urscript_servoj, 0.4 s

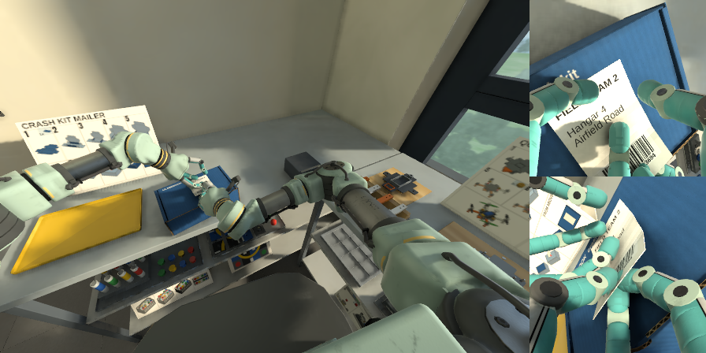R joints 73 19 -100 115 25 -90 -60, 574 48 947, 87 34 -36, -34 -11 -93, 0, tips 0 -8 146, 5 4 146, -6 4 147. L joints 87 29 -93 76 -95 61 -38, 650 64 952, 25 -52 -82, 36 -73 57, 36, tips 0 26 147, 23 -12 146, -23 -11 146. Torso joints 365. Base. Head -17 42. Camera 107 -24 1406, 71 -22 -67, -30 -96 0
servoj([1.2660, 0.3358, -1.7425, 2.0087, 0.4334, -1.5743, -1.0548]) # right
rq_move(255) # right
set_thumb([0.000, -0.008, 0.146]) # right
set_index([0.005, 0.004, 0.146]) # right
set_middle([-0.006, 0.004, 0.147]) # right
servoj([1.5223, 0.5041, -1.6195, 1.3185, -1.6632, 1.0637, -0.6689]) # left
rq_move(191) # left
set_thumb([0.000, 0.026, 0.147]) # left
set_index([0.023, -0.012, 0.146]) # left
set_middle([-0.023, -0.011, 0.146]) # left
set_torso([0.365])
set_base([0.000, 0.000, 0.0000])
set_head([-0.2996, 0.7333])

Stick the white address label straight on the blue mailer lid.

servoj([1.2676, 0.3363, -1.7427, 2.0063, 0.4331, -1.5697, -1.0559]) # right
rq_move(251) # right
set_thumb([0.000, 0.004, 0.139]) # right
set_index([-0.009, -0.005, 0.136]) # right
set_middle([0.011, -0.006, 0.135]) # right
servoj([1.5036, 0.4981, -1.6209, 1.3050, -1.6651, 1.0511, -0.6752]) # left
rq_move(186) # left
set_thumb([0.000, 0.027, 0.146]) # left
set_index([0.024, -0.014, 0.147]) # left
set_middle([-0.023, -0.015, 0.147]) # left
set_base([0.000, 0.000, -0.0003])
